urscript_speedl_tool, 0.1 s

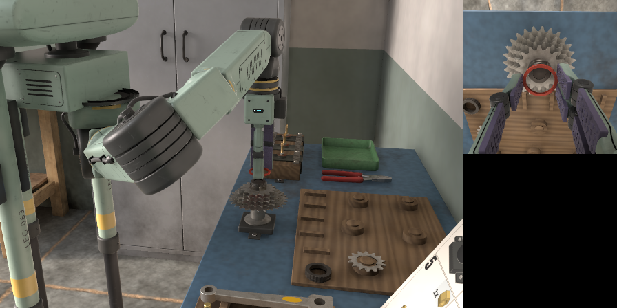R 56 332 864, 0 100 0, 17 0 98, 40. Base. Camera 459, 0 34 94, 100 0 0

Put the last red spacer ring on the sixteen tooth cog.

speedl(in_tool([0.004, -0.007, 0.045, 0.00, 0.00, 0.00]), a=5)
rq_move(181)
set_base([0.000, 0.000, 0.00])
